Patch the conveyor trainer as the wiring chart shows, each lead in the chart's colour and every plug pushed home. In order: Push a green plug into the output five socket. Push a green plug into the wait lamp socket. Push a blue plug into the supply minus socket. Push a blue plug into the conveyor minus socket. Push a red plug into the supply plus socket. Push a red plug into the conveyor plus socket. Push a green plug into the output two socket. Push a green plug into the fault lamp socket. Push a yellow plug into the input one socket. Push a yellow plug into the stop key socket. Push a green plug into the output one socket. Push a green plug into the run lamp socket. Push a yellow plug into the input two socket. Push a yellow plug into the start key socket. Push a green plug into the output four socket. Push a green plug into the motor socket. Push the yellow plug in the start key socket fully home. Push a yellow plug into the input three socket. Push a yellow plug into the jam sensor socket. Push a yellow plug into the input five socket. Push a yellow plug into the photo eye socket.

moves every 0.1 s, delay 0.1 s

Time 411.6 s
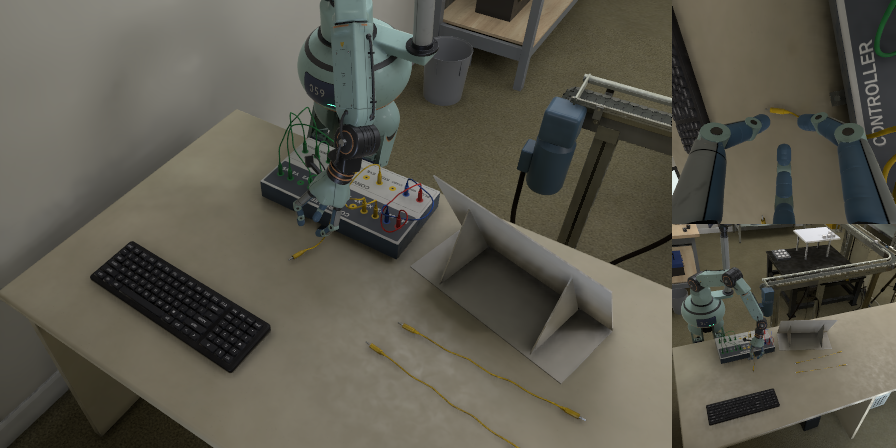C546 R486767508457589489587545522037t500473647i523513647m477514647e508643567

R501507501497481509500
R500508501497485507500
R501510501497490505500
R500513501498495503500
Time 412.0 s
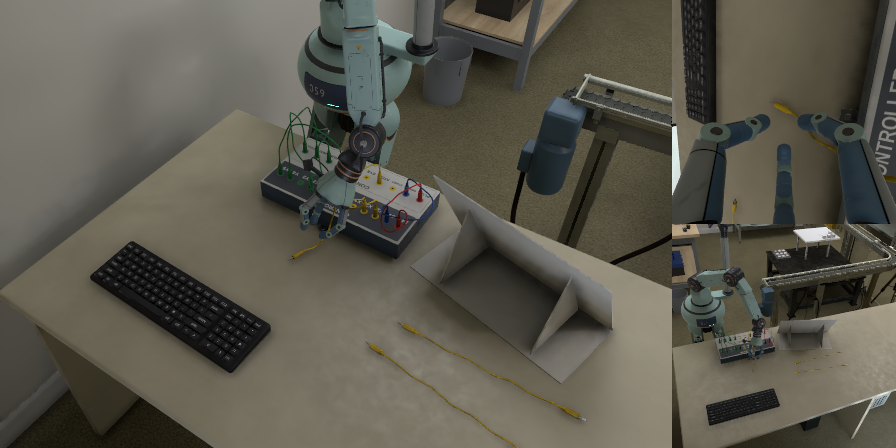C546 R486770508451584474574555540037t500473647i523513647m477514647e510643567

R500515500499498501500
R500510500
hold
hold
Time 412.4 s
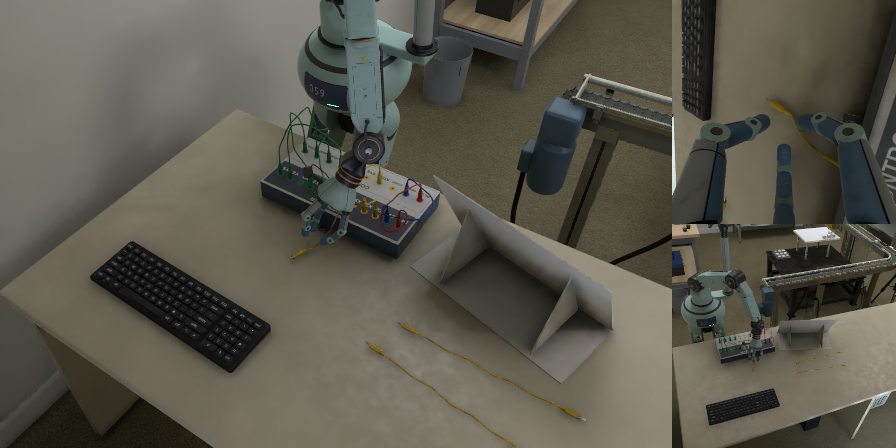C546 R486775508451582470570557542037t500473647i523513647m477514647e510647565

hold
hold
R496504498500498500500t500506500i495497500m505497500
R492509497500495500500t500503499i496498499m504498499
